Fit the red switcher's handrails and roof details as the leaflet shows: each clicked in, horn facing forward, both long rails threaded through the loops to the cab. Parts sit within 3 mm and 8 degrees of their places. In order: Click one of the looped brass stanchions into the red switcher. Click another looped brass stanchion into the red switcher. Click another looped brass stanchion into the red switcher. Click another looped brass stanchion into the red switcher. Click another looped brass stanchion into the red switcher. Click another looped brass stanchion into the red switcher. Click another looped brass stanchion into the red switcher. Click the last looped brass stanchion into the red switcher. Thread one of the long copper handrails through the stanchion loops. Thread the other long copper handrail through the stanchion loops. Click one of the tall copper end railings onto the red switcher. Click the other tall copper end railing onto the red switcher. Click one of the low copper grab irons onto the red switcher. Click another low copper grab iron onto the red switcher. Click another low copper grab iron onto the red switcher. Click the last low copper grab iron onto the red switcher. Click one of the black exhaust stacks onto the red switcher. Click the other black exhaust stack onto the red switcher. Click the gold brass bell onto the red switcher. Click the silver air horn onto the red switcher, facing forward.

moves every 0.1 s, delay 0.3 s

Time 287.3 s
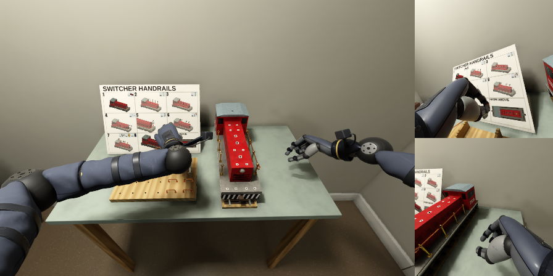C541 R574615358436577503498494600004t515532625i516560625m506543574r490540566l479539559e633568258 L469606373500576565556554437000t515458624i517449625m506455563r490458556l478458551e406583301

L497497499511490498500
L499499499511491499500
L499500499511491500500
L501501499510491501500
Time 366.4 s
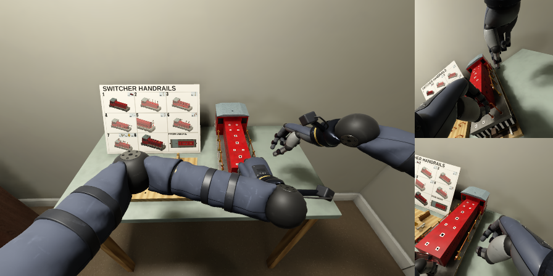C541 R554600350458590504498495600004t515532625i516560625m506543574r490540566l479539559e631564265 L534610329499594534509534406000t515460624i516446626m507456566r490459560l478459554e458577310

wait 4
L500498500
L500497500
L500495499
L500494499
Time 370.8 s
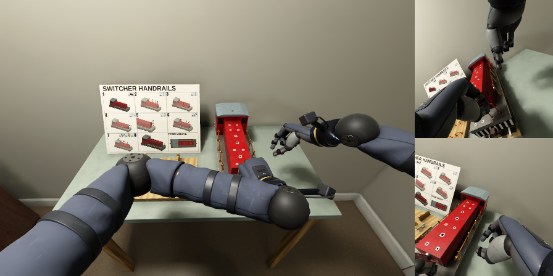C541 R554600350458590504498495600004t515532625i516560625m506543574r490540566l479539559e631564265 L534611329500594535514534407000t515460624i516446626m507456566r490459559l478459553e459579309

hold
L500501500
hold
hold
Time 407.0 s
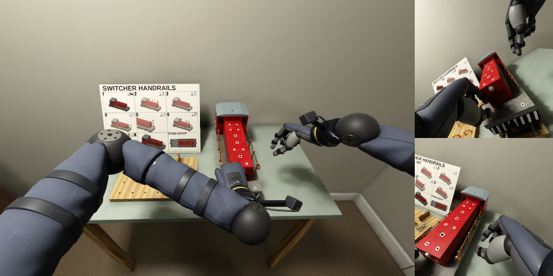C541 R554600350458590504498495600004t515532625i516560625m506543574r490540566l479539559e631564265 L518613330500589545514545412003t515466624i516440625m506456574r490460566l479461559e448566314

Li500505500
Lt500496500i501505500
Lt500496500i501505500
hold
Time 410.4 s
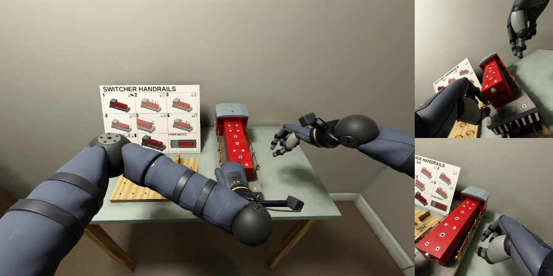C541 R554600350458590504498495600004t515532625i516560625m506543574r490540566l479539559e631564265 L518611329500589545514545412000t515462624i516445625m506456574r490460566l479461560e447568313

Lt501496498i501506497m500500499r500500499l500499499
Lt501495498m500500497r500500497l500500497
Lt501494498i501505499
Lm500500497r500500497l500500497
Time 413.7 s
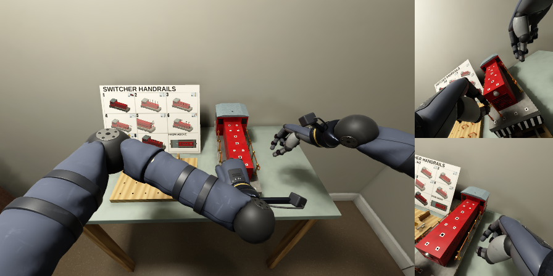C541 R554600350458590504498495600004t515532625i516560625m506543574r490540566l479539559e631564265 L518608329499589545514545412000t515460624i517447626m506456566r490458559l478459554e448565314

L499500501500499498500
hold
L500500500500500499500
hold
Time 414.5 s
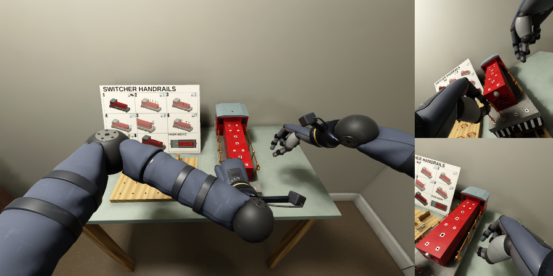C541 R554600350458590504498495600004t515532625i516560625m506543574r490540566l479539559e631564265 L518608329500589545515545412000t516460624i517447626m506456566r490458559l478459554e447566314

L500503499
L500504499
L500505500
L500504500t499498500i500503499
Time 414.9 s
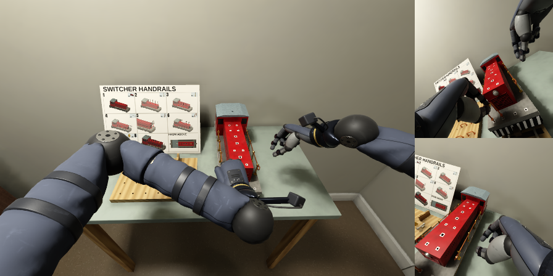C541 R554600350458590504498495600004t515532625i516560625m506543574r490540566l479539559e631564265 L518609329500589545515545412000t516460624i517447626m506456566r490458559l478459554e448566314

L499503500
L499502500
Lt500497499i501503499
Lt500496499
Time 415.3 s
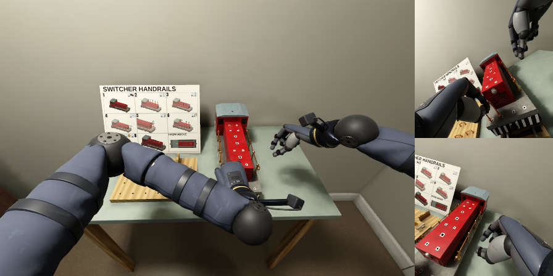C541 R554600350458590504498495600004t515532625i516560625m506543574r490540566l479539559e631564265 L518611329500589545515545412000t516458624i517450625m506456566r490458559l478459554e448567313

hold
hold
Li500504499
L500499500
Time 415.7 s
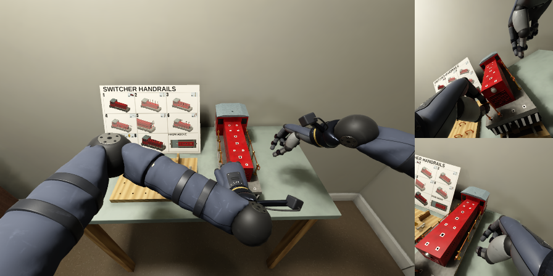C541 R554600350458590504498495600004t515532625i516560625m506543574r490540566l479539559e631564265 L518612329500589545515545412000t515458624i517450625m506456566r490458559l478459554e447568313

L500498500i500505498
L500498500500501500500t501496499
L500497501i501505498
L500498502500501501500
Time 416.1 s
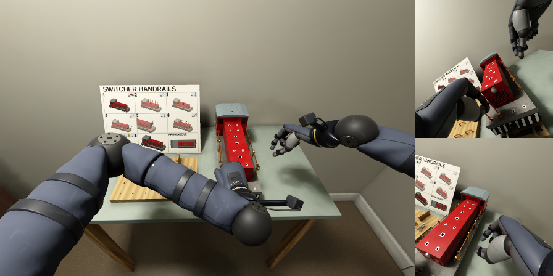C541 R554600350458590504498495600004t515532625i516560625m506543574r490540566l479539559e631564265 L518611329500589545515545412000t515458624i517450625m506456566r490458559l478459554e447567313

L500499502500501501500
hold
L499499501500501500500
hold
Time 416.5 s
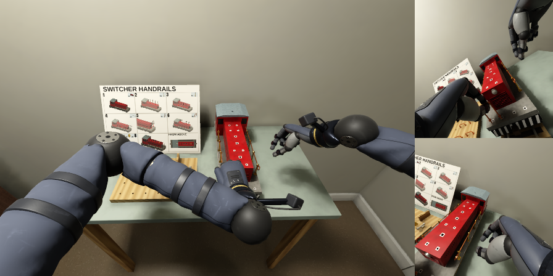C541 R554600350458590504498495600004t515532625i516560625m506543574r490540566l479539559e631564265 L518611330500589545514545412000t515458624i517450625m506456566r490458559l478459554e447567314

hold
L500500500
hold
hold
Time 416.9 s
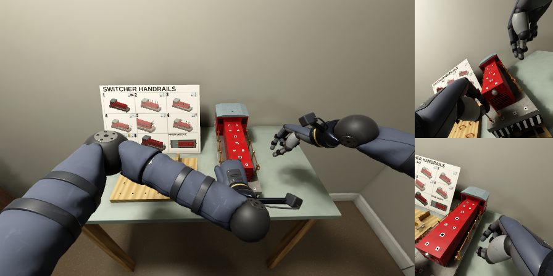C541 R554600350458590504498495600004t515532625i516560625m506543574r490540566l479539559e631564265 L518610330501589545513545411000t515458624i517450625m506456566r490458559l478459554e446566314

hold
hold
hold
L500500500
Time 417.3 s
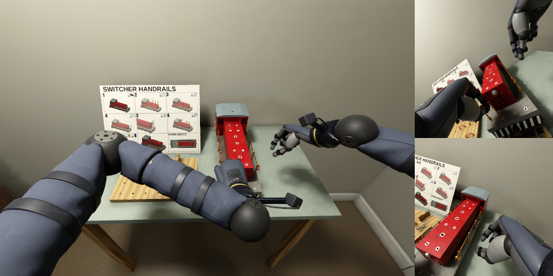C541 R554600350458590504498495600004t515532625i516560625m506543574r490540566l479539559e631564265 L518610330501589545513545411000t515458624i517450625m506456566r490458559l478459554e446566314

L500501501
hold
L500501501
L500501500
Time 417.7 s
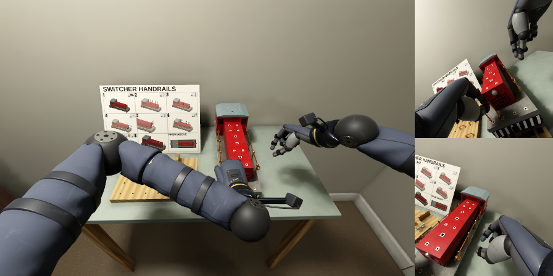C541 R554600350458590504498495600004t515532625i516560625m506543574r490540566l479539559e631564265 L518610330501589545513545411000t515458624i517450625m506456566r490458559l478459554e446566314

L500501500
L500502500
L500502500
L500502499
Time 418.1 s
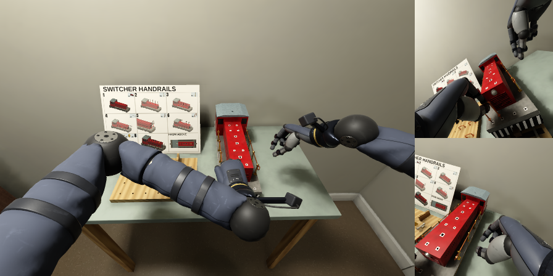C541 R554600350458590504498495600004t515532625i516560625m506543574r490540566l479539559e631564265 L518611330501589545513545411000t515458624i517450625m506456566r490458559l478459554e446567314

L500502499
L500502500
L500502500
hold
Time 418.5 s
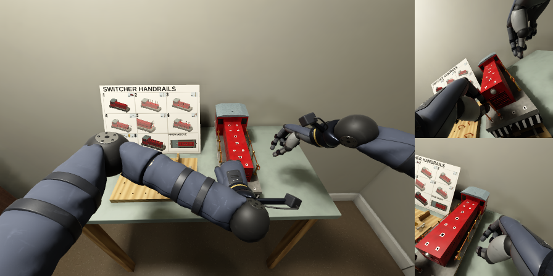C541 R554600350458590504498495600004t515532625i516560625m506543574r490540566l479539559e631564265 L518612330501589545513545411000t515458624i517450625m506456566r490458559l478459554e446567314

hold
hold
hold
hold
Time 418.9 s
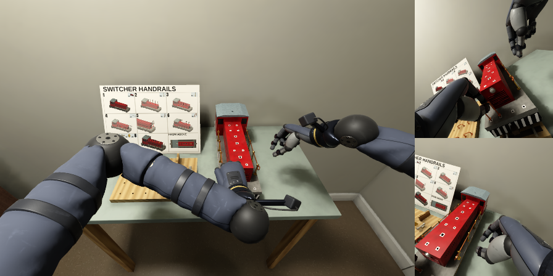C541 R554600350458590504498495600004t515532625i516560625m506543574r490540566l479539559e631564265 L518613330501589545513545411000t515458624i517450625m506456566r490458559l478459554e447568313

L499501500t500494498i501506498r500500499
L499502500m500499499r500499499l500500499
L500503499
L500503499
Lt501498499i500502499m500501501r500501501l501500501
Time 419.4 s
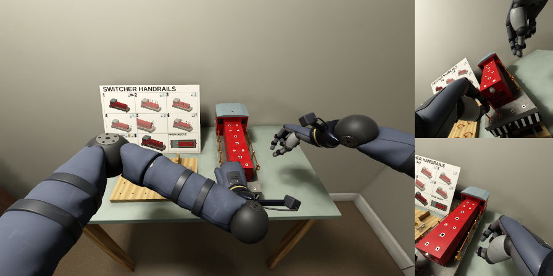C541 R554600350458590504498495600004t515532625i516560625m506543574r490540566l479539559e631564265 L518613330501589545513545411000t515457624i517450625m506456566r490458559l478459553e446568313

Lt500504500i499496500m500501505r500500502l500500503
Lt500508500i499491500m500500506r500503504l500501504
Lm500500506r500503504
Lt500505501m500500502r500502504
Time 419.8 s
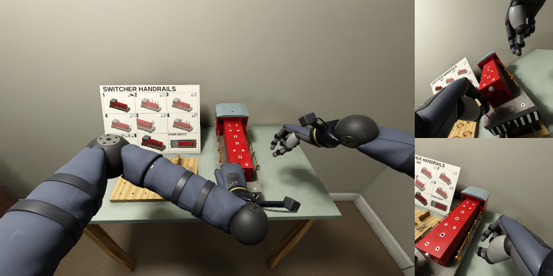C541 R554600350458590504498495600004t515532625i516560625m506543574r490540566l479539559e631564265 L518614330501589545513545411000t515458624i517449625m506456567r490458559l478459554e446568313

Lm500500502l501500502
Lm500500502
Lr500499501
L500498499r500499501l500501501
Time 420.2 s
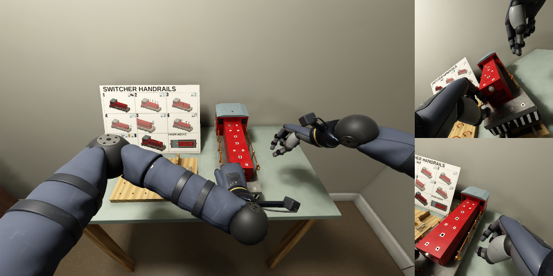C541 R554600350458590504498495600004t515532625i516560625m506543574r490540566l479539559e631564265 L518614330501589545513545411002t515466624i516441625m506456573r490461564l478460557e446568313

L500496498r500499501
L499494497497500500500e499494501
L498492498494500500500l500500501
L496491499491499500500
L495491499489499501500
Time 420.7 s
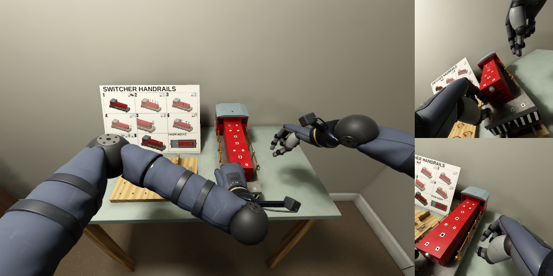C541 R554600350458590504498495600004t515532625i516560625m506543574r490540566l479539559e631564265 L518613329501590544513543411002t515466625i516441625m506456574r490460566l478461559e446567314

L496493500488499501500
L497495502490499500500e493491501
L498498502494500500500e495490501
hold
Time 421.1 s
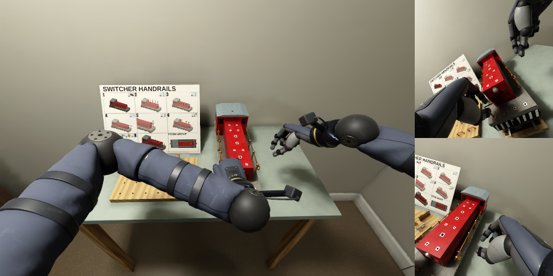C541 R554600350458590504498495600004t515532625i516560625m506543574r490540566l479539559e631564265 L516609328500595532513531406002t515466625i516441625m506456574r490460566l478461560e443566314

hold
Lt500495500i500503501
Lt500494500
Lt500494500i500505500
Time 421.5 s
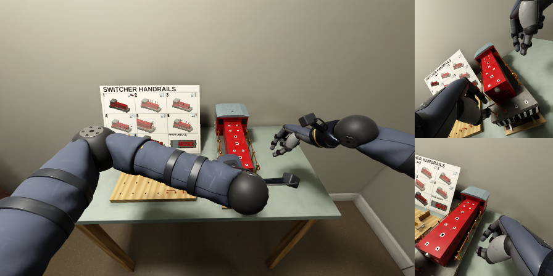C541 R554600350458591504498495600004t515532625i516560625m506543574r490540566l479539559e631564265 L516609329499597524514524404002t515466625i516441625m506456574r490460566l478461560e442564314

Lt500495499i501506499
Lt500494498i501507498m500500499r500500499l501500499
Lt501492497i502509497m500500497r500500497l501500497
hold
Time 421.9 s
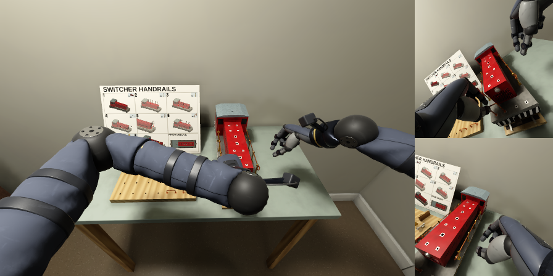C541 R554600350458590504498495600004t515532625i516560625m506543574r490540566l479539559e631564265 L516609329499597524514524404000t515459624i516446626m506456574r490460566l478461560e442564314

L499501500m500500497r500500497l501500497
L499502500m500500497r500500497l500500498
L500503500m500500497l500500498
L500503500m500500497r500500497l500500498
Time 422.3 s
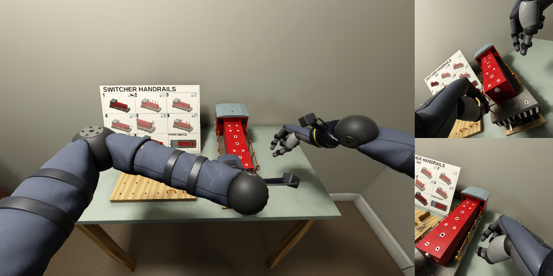C541 R554600350458590504498495600004t515532625i516560625m506543574r490540566l479539559e631564265 L516609329499597524514524404000t515458624i517447625m506456571r490460562l479461556e442564314

L500503500m500500497l501499498
L500504500m500500497r500499498
L500505501m500500497l500499499
L500506501r500499499l500499499
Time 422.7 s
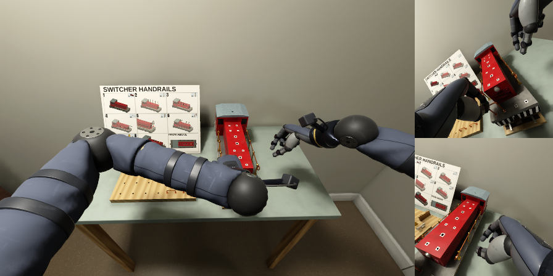C541 R554600350458590504498495600004t515532625i516560625m506543574r490540566l479539559e631564265 L516610329499597525514524404000t515457623i517449625m507456567r490460559l479460554e442564314

L499507501i500506498r500499499
L499508501
Lr500499499
Lm500499500
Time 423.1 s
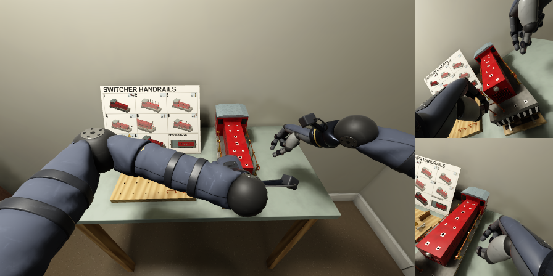C541 R554600350458591504498495600004t515532625i516560625m506543574r490540566l479539559e631564266 L516611329500597525514525404000t515456623i517449625m507456564r490459558l479459553e442565315

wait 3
L499505501
L499503501
L499500500
L499498500
L501497500
L503497500
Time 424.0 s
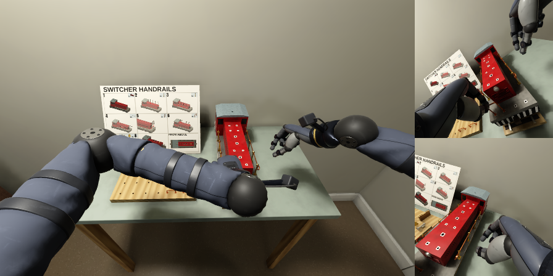C541 R554600350458590504498495600004t515532625i516560625m506543574r490540566l479539559e631564265 L516610329500597525514524404000t515456623i517449625m507455564r490458558l479459553e442565314

L505498500
L506499500
L508500500
L508500500
